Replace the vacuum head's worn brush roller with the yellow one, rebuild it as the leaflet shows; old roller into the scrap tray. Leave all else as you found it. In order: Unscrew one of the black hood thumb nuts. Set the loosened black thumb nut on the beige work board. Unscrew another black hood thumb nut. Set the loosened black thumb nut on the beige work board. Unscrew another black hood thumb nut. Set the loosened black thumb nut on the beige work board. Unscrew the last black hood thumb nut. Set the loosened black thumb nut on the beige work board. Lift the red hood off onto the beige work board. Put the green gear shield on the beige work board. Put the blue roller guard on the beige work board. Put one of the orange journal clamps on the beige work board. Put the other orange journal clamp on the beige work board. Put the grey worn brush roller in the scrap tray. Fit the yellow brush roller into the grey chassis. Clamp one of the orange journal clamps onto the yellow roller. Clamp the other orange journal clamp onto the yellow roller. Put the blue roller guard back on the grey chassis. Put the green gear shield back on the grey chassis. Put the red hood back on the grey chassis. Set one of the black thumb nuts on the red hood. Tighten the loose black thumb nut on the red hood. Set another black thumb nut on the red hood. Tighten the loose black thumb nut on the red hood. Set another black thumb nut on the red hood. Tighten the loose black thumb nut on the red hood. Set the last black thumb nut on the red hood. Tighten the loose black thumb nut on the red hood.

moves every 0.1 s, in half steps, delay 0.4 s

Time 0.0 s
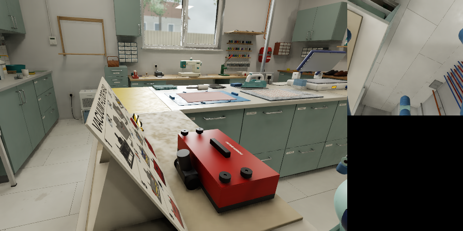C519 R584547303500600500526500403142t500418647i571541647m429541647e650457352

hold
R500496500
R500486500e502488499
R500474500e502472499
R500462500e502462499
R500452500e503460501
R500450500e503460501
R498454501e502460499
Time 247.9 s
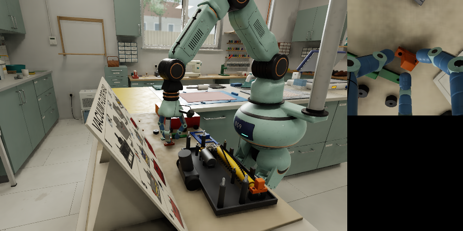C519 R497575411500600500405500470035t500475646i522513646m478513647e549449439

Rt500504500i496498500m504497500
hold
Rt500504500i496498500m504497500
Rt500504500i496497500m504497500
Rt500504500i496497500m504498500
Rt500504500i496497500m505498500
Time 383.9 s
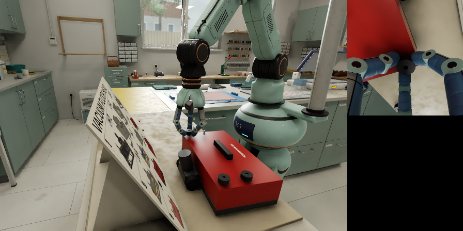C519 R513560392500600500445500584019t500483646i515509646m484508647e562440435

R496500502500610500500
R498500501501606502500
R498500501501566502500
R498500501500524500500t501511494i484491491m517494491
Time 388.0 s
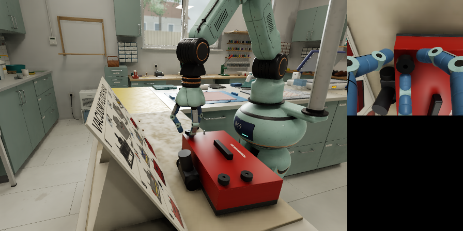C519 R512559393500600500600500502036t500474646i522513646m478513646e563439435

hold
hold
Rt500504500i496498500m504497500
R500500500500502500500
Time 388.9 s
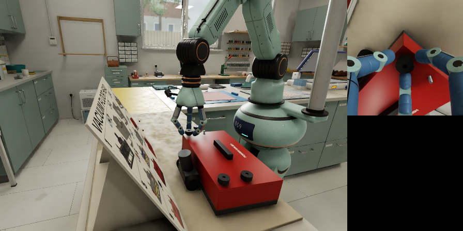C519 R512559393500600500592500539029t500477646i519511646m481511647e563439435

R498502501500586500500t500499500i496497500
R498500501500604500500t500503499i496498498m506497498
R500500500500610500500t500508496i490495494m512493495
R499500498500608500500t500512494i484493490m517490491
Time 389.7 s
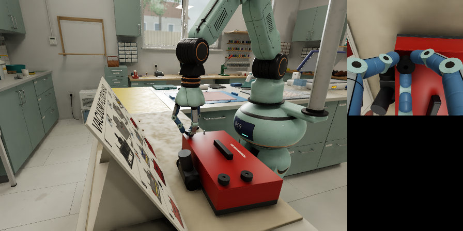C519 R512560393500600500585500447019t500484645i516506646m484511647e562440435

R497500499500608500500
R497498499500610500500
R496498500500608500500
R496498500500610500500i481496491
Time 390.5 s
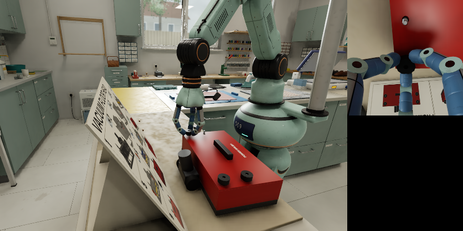C519 R513560393500600500450500414019t500484645i516505646m485511646e562440435

R496500502500610500500i480497490
R497498503500608500500
R498498505500610500500
R498498505500610500500
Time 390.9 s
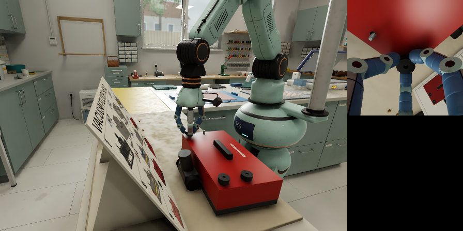C519 R513560393500600500401500488019t500484645i516505646m484510646e562440435

R498498505500608500500
R500498504500610500500i481498491
R500498504500612500500
R500498504500610500500
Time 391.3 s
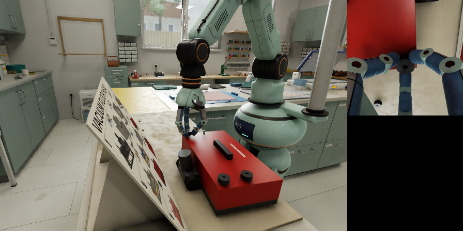C519 R512560392500600500423500564019t500483646i516505646m484509646e562440435

R500498504502608499500
R500498504502610499500
R502498504501602502500
R501498502501566502500
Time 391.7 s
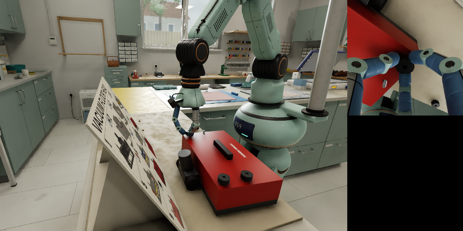C519 R512560393500600499494501600019t500483646i515506646m483509646e562440435

R501498502500524500500
hold
Rt500510495i485497493m516493492
R503498501t500508497i488497495m513494494
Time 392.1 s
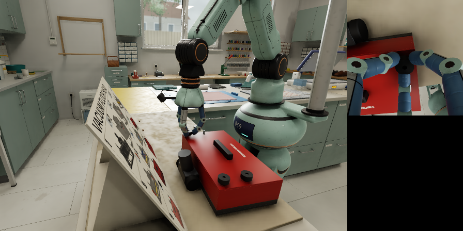C519 R512560393500600500559500581019t500483646i514506646m483509646e562440435

Rt500503499i496499498m505498498
R503498501500498500500t500499500i501500500m499500500
R502500499500496500500t500497500i502502500m497501500
R502500499500488500500t500495500i504503500m496502500
R502500499500452500500t500493500i507506500m495504500
R502500499500412500500m497503500
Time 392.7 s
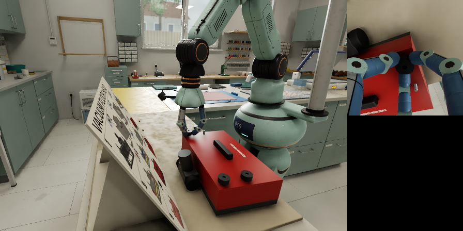C519 R512560393500600500560500580020t500483646i515506646m482509647e562440435

R500500500500394500500i503504500m499502500
R500500500500392500500
R500500500500392500500
R500500500500390500500
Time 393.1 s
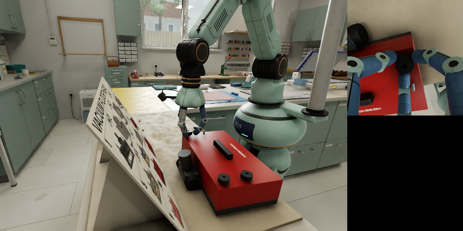C519 R512560393500600500537500593033t500476646i521510646m478512647e562440435

R500500500500392500500
R500500500500390500500
R500500500500390500500
R500500500500390500500
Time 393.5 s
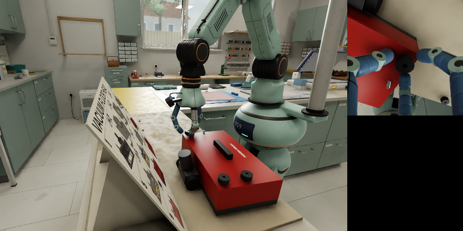C519 R512560393500600500459500591036t500474646i522513646m477513647e562440435

R500498500500390500500
R500498500500392500500
R500500500500390500500
R500502500500390500500
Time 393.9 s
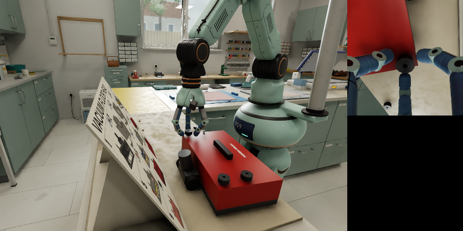C519 R512560393500600500405500531036t500474646i522513646m477513647e562440435

R500500500500392500500
R500500500500392500500
R500500500500390500500
R500500500500390500500
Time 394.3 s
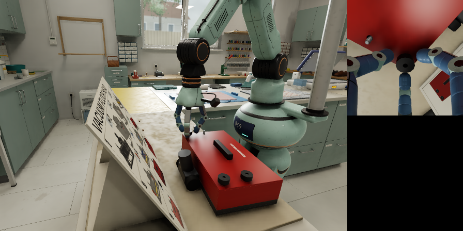C519 R512560393500600500418500443036t500474646i522513646m477513647e562440435

R500500500500388500500
R500500500500390500500
R500500500500390500500
R500500500500392500500
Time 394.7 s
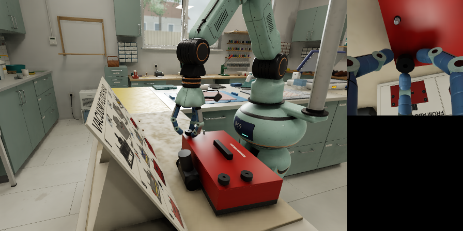C519 R512560393500600500484500401036t500474646i522513646m477513647e562440435

R500500500501390502500
R500500500501390502500
R500500500500390500500
R500500500500390500500
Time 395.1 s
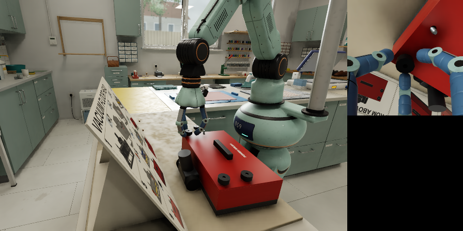C519 R512560393500600500562499421036t500474646i522513646m477513647e562440435

R500500500500390500500
R500498500500396500500
R500500500500434500500
hold
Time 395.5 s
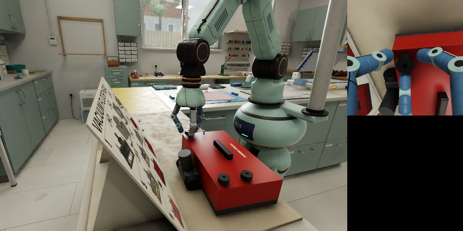C519 R512560393500600500600500491036t500474646i522513646m477513647e562440435

R500500500500496500500
hold
hold
R500500500500502500500t500504500i496497500m505498500
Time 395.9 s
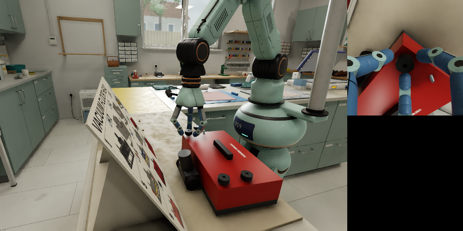C519 R512560393500600500592500539036t500474646i522513646m477513647e562440435

hold
R500500500500502500500t500504500m505497500
R500500500500502500500t500504501i496498500m505497500
R500502500500504500500t500504500i496498500m505497499
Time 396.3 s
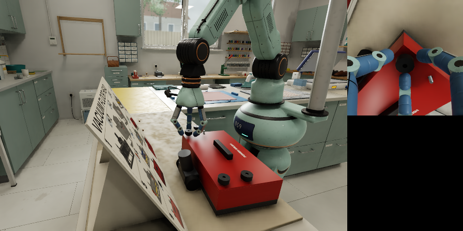C519 R512559393500600500592500540036t500474646i522513646m477513647e562440435

R500502500500510500500t500505500i496498500m502499500
R500500500500546500500t500500499i496498500m500500499
R501500502500588500500t500505498i495497497m507496497
R501502502500606500500t500509496i489494494m512492494
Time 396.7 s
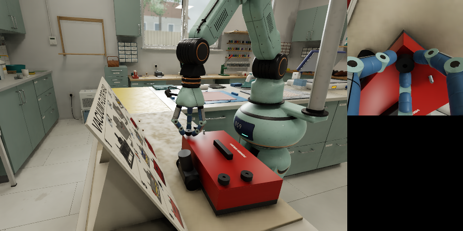C519 R512560393500600500593500538023t500480647i517510647m483510647e562440435

R500500500500608500500t500513494i484493490m517489490
R500500500500610500500i484494491m517488490
R499500498500608500500i484495492
R499498498500612500500t500511495
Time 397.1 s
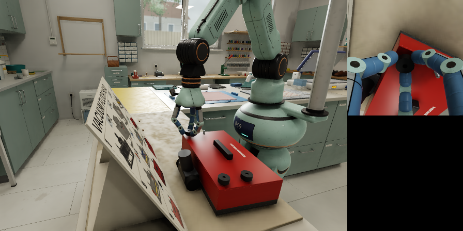C519 R512560393500600500599500485020t500482646i516507646m484510647e562440435

R498498501500610500500
R498498501500610500500
R498498501500610500500i483496492m515488491
R498500501500610500500
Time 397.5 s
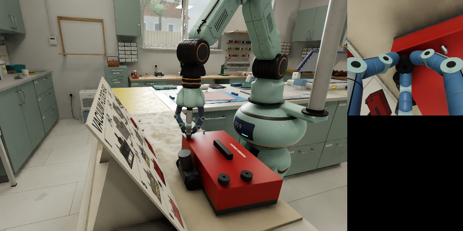C519 R513560393500600500565500424019t500483646i515507646m485510646e562440435

R498500501500608500500
R498498501500608500500
R498498501500612500500
R498498501500612500500i482496491m516487490
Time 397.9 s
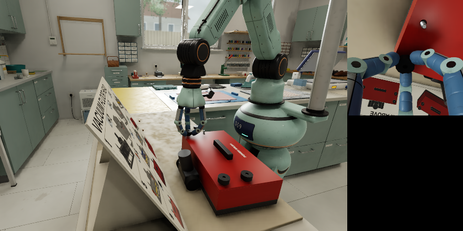C519 R513560393500600500478500403019t500483646i515508646m485510646e562440435

R498498501500612500500
R499498503500610500500
R499498503500610500500
R499498503500612500500
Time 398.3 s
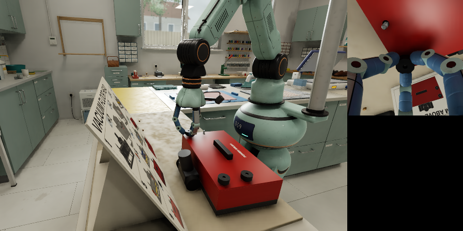C519 R513560393500600500420500440019t500483646i515507646m485510646e562440435

R499498503500610500500
R499498503500610500500i482497491
R501498502500610500500
R502498504500612500500
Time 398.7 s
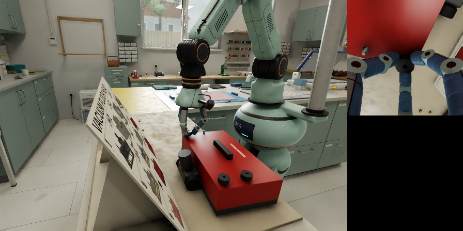C519 R512560392500600500402500518019t500483646i515508646m484509646e562440435

R502498504500610500500
R501498502500610500500
R503498501500610500500
R503498501500610500500
